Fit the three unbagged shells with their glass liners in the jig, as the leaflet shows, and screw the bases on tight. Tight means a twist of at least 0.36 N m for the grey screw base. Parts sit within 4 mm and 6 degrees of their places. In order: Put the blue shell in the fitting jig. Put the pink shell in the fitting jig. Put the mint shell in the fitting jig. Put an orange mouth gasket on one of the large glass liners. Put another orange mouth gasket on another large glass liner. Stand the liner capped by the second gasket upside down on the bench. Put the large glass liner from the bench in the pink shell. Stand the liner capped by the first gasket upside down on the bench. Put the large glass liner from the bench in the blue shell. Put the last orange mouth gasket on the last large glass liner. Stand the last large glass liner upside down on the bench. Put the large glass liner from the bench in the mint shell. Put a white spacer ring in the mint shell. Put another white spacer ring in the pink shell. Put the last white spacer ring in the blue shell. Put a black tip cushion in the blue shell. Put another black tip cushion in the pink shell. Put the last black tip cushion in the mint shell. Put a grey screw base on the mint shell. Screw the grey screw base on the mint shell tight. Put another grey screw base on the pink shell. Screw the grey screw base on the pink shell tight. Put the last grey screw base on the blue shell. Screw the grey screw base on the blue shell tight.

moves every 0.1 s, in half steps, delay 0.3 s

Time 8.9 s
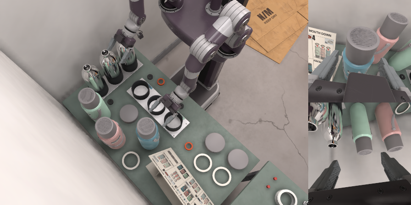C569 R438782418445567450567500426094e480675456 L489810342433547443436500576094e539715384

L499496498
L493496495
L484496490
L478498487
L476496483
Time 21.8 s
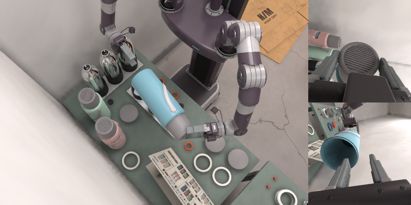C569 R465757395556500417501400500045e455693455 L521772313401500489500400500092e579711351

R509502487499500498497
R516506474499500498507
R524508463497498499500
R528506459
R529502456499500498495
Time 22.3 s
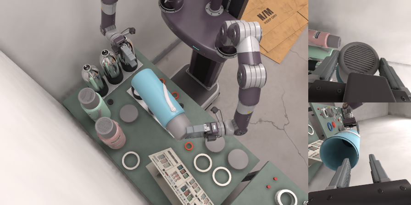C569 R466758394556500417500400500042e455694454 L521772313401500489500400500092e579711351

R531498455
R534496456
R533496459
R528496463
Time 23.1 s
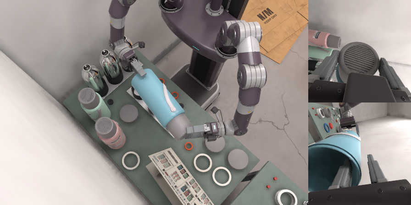C569 R478759374557498418499400501037e463696440 L521772313401500489500400500092e579711352

L500496504
R500500504500500500500
hold
hold
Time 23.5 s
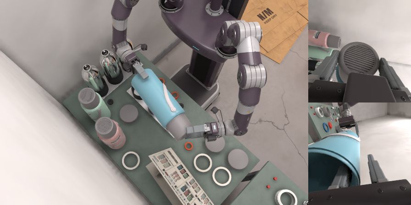C569 R480758372557498418499400501035e465696439 L521772313401500489500400500092e579711352

hold
R499496503500500500465
hold
hold
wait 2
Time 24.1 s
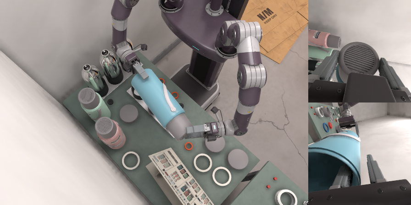C569 R480758372557498418499400501023e465696439 L521772313401500489500400500092e579711352

L500498504501500497500
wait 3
L501496502500500496500
hold
hold
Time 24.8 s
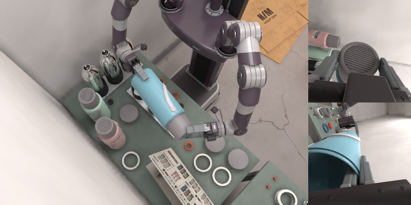C569 R480758372557498418498400501009e465696438 L521772313401499489501400500092e579711351

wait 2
L504500503499500498514
L516500496
R500498504 L530498489
L548498484
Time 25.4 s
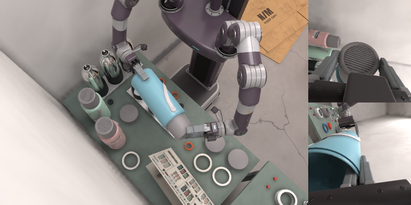C569 R480758372557498418498400501009e465696438 L521772313401499489501400500092e579711352

L559498488
L562496498
L557496507
L541496510
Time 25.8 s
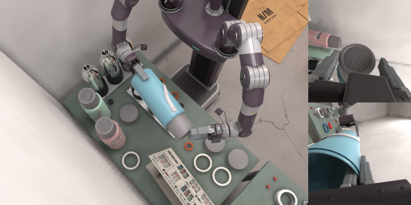C569 R480758372557498418499400501009e465696438 L527772311401500489500400500094e583712351

L527496509
L513496507
hold
L500498504
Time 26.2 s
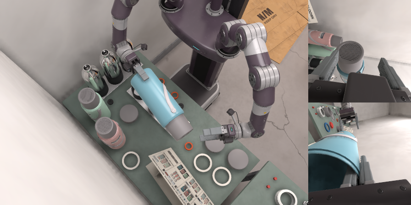C569 R480759372557500418500400500009e465695439 L539772311401500489500400500094e590712351

hold
hold
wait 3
R503498505500502500500
R504500507504504503500
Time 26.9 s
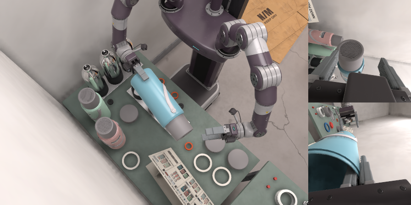C569 R480759372557500418500400500009e465695439 L541772311401500489500400500094e592712352

R508500512507506505500
R510500515511508508500
R510502515516512510500
R511502512516512510500
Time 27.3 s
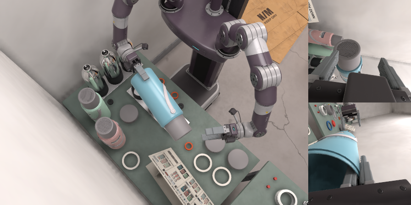C569 R480759372555504417502400496009e466694440 L541772311401500489500400500094e592712352

R511502512515510508500
R509504513516510505500
R507502514514512506500
R507502514514514506500
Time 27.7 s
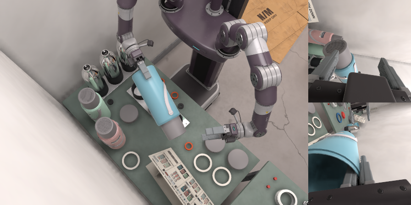C569 R482760375546519414510402483009e472685443 L541772311401500489500400500094e592712352

R507504514516514505500
R508506516515514503500
R505506515513514504500
R504506516515516503500
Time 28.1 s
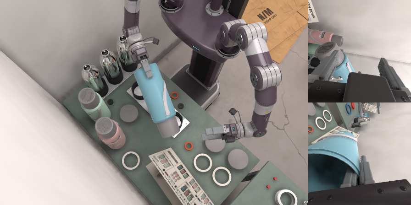C569 R484762377534537413514407466009e479678447 L541772311401500489500400500094e592712352

R503508519515516503500
R503510519514516502500
R502512517516516501500
R499512516516518501500
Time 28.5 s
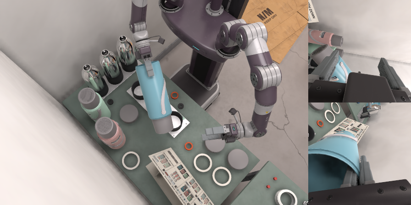C569 R485765380521551416513414451009e486672450 L541772311401500489500400500094e592712352

R498510514514518502500
R498512514515518499500
R495510512514518497500
R494510510514520497500
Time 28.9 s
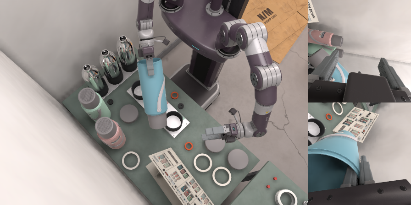C569 R485768383508562422508422438009e493669453 L541772311401500489500400500094e592712352

R493510508514522497500
R494510510514522497500
R494510510514522497500
R494508510513522495500
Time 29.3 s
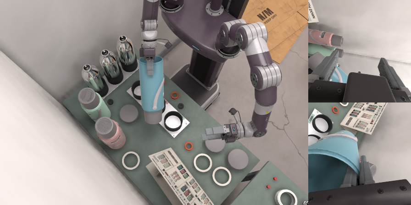C569 R483771385497573431497431427009e497667454 L541772311401500489500400500094e591712352

R495510512514520497500
R493510513513516500500
R496510513514508502500
R495508512517502503500
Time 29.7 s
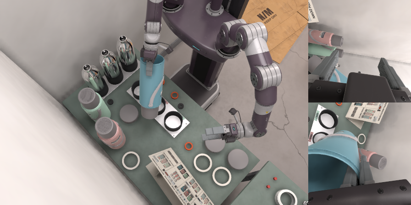C569 R482774387488581443482441421009e500667453 L541772311401500489500400500094e591712352

R493508513521498501500
R488508513522492500500
R485510514525488501500
R485510514526486502500
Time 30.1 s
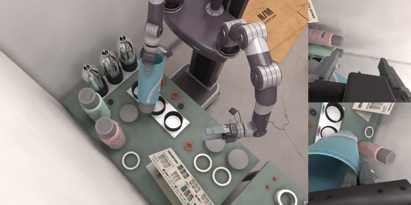C569 R480777389484588454479452415009e501668452 L541772311401500489500400500094e591712352

R484508517523484502500
R488506515520482499500
R488506515517482498500
R488508515517484498500
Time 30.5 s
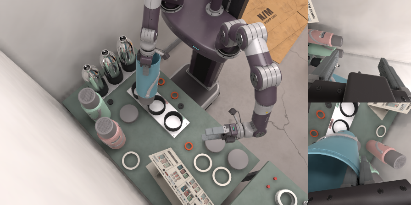C569 R477779391488595471488469406009e498667446 L541772311401500489500400500094e591712352

R488510515515484499500
R488512515513482500500
R489510514513478498500
R489510514513478498500
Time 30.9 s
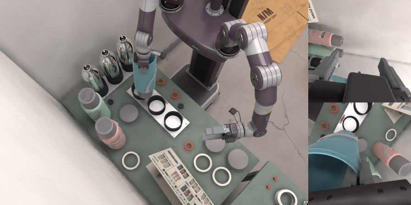C569 R474781394493598482500482402009e495669444 L541772311401500489500400500094e592712352

R488512515511478499500
R489514517511476499500
R489514517511474499500
R488516515511474499500
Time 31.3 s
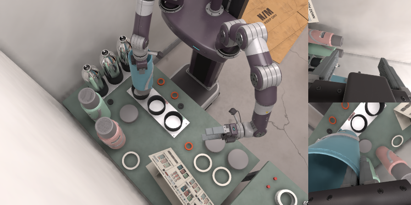C569 R472785396496599491516491402009e492672441 L541772311401500489500400500094e592712352

R489516517508472498500
R490514516505474497500
R493510513505480497500
R496504509504488498500
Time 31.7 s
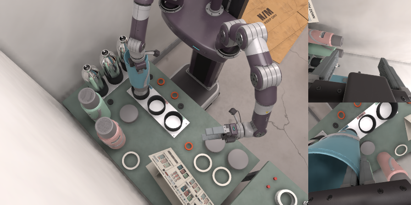C569 R469789399498600498535499406009e489675438 L541772311401500489500400500094e592712352

hold
hold
hold
hold
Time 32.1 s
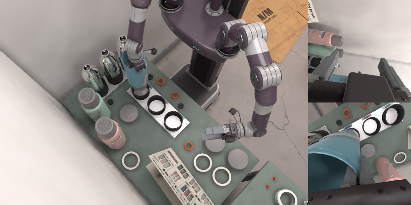C569 R468791401500600500547500412009e486677437 L541772311401500489500400500094e592712352

hold
R500500504 L496498506496500497500
R501502506500498500500 L491498509491498496500
R503504505 L485500514485496492500
R503506505 L480502519480494488500
R503508505498498501500 L472504521477494485500
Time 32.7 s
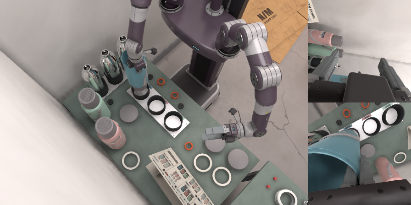C569 R468791401500600500547500412009e486677437 L541772311401501489499400501094e591712352

R501508506 L468506521474494484500
R501508506498498501500 L468506521474496484500
R501508506 L467506519475496486500
R503508505 L464506521475496486500
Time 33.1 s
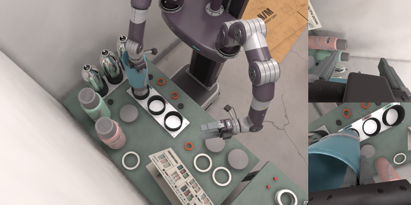C569 R468793402500600498548499412009e486677436 L536773314401507485491401514094e588708355

R505508504500500500500 L463508524477496485500
R503508505 L461510524477498485500
R503508505 L458508524477498485500
R502510504 L458508524476498483500
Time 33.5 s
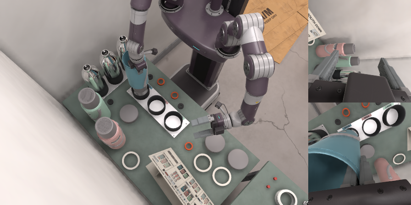C569 R468796402500600497549498413009e485678436 L529775318403514479479408532094e583703358

R499508503501498502500 L459510525478500484500
R499508503 L456510525478500484500
R501508502500500500500 L454510524478500484500
R502508504 L451514527477500482500
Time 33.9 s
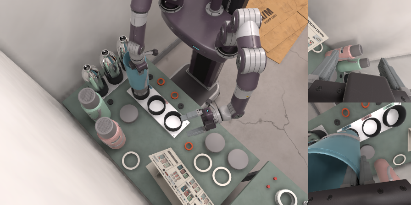C569 R469798402500600497549498413009e485680434 L520777322406521474468418548094e575700362

R499506503 L449516528477502481500
R499508503 L445518528475502481500
R499508503 L440520528475502481500
R501510502 L438520527474504480500
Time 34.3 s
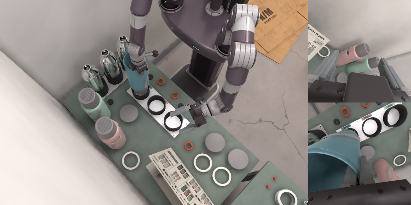C569 R469801402499600497550497413009e484681433 L509780327409528470459431560094e567699367

R501510502 L435520527474504480500
R502510504 L432522526475504481500
R500508504 L432524526476504483500
R500508504 L432522526478504484500
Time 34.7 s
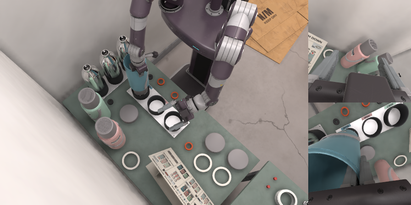C569 R469803402499600497550497413009e484683432 L496785332413535466452451572094e556699372

R502510504 L432520521481504485500
R502510504 L433522518485504488500
R501510502 L432522517486504489500
R501508502 L433522514488504490500
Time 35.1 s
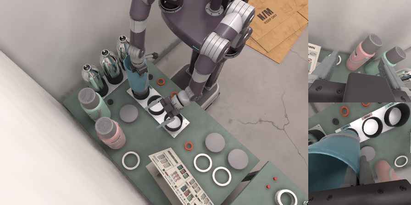C569 R469806402499600497550497413009e483685430 L481790337417540462449472581094e545702378

R501508502 L432522512488504490500
R501508502 L430522509489504492500
R501510502 L430524504491502491500
R501510502 L428524501492502493500
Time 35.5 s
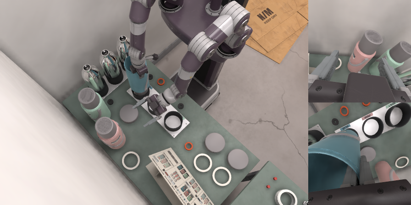C569 R469809402499600496550497413009e482687429 L466796340419543460449485585094e535708382

R502508504 L428524499493504495500
R502508504 L429522498493504495500
R502508504 L434520498495502496500
R501504502 L453514500498502496500
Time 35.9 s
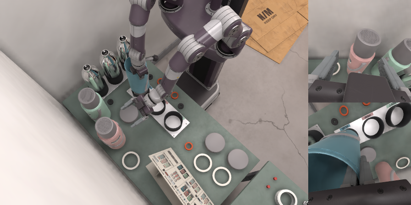C569 R469811402499600496550497413009e481689427 L451802341421545458451495587094e526715384

R501502502 L472508498
L488502499
hold
hold
